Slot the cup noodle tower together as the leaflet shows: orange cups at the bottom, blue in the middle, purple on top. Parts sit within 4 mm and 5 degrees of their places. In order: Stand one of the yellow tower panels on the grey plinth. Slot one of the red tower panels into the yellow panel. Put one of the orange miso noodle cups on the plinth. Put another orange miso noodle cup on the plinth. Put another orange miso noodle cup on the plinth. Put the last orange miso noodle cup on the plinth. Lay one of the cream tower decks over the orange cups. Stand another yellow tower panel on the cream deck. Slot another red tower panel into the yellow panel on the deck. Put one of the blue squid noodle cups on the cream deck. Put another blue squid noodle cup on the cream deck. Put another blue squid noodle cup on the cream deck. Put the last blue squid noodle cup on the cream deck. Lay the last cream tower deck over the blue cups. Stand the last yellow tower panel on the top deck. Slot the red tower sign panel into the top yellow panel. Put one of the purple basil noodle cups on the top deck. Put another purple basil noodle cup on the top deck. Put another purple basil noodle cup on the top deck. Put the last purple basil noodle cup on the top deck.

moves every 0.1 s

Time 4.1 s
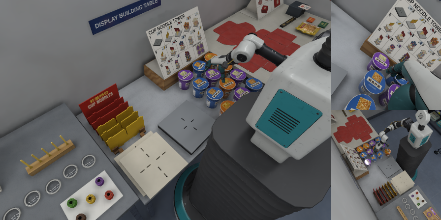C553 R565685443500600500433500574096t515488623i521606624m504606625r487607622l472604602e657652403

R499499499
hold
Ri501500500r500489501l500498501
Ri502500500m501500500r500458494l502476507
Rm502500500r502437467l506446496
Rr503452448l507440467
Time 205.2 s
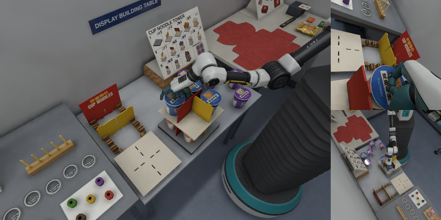C553 R516682398500600500400500494062t513503624i520535572m504626621r490541566l479539560e617651405

Rt500502500
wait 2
R502494499
R502488499
R501481499
R501476501500501500500
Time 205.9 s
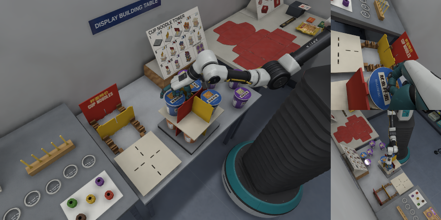C553 R516678398500600501400500494061t513504624i520535572m504626621r490541566l479539560e616650405

R500472508500507500500
R500470518500513500500
R503477526500516500500
R507485534500518500500
R511495540500519499500
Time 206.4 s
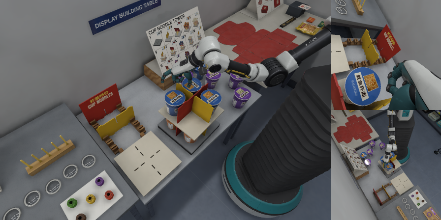C553 R517666409500600500402500518061t513504624i520535572m504626621r490541566l479539560e614649408

R513501544500518499500
R515506545500518500500
R516509545500518500500
R516511543500518500500
R515512541501518500500
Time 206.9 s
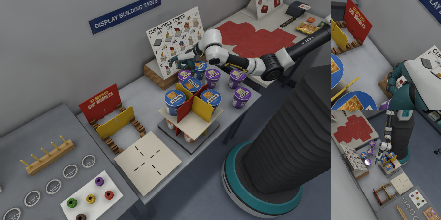C553 R524671434500600499413501550061t513504624i520535572m504626621r490541566l479539560e619654422

R516514540501518499500
R516516539501518499500
R516517537501518500500
R517519536501518500500
R517520535501518500500
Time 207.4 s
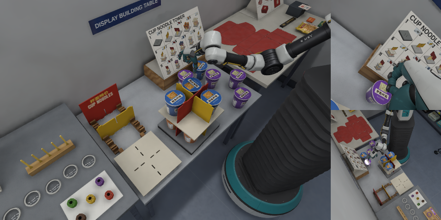C553 R531679453501600500433501574061t513504624i520535572m504626621r490541566l479539560e625657435

R518521536501518500500
R519522535500518500500
R520524535500518499500
R520525534501518500500
R520525534501518500500
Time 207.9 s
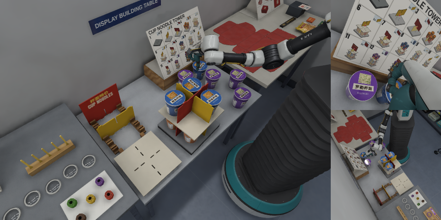C553 R542694475501600500465501594061t513504624i520535572m504626621r490541566l479539560e630658445

R521525534501518500500
R522525533501518500500
R523523531501518501500
R522519528501516501500
R517514522501512501500
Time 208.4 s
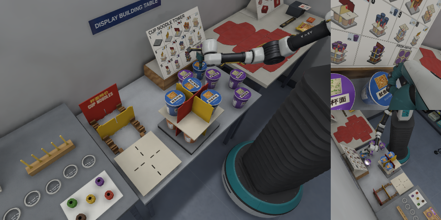C553 R552707492501600500495500600061t513504624i520535572m504626621r490541566l479539560e634657452

R511509514500508500500
R506504506500504500500
R502500501
hold
hold
hold
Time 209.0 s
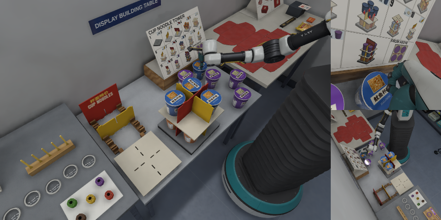C553 R556711497500600501505499600061t513504624i520535572m504626621r490541566l479539560e635657454

R500505499
R499513499500501500500
R500516499
R500515500500500500500
R501513499
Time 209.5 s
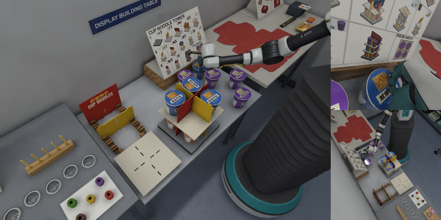C553 R555717497500600500506500600061t513504624i520535572m504626621r490541566l479539560e632657451

R501510499
R500505499
hold
hold
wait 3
R501497500
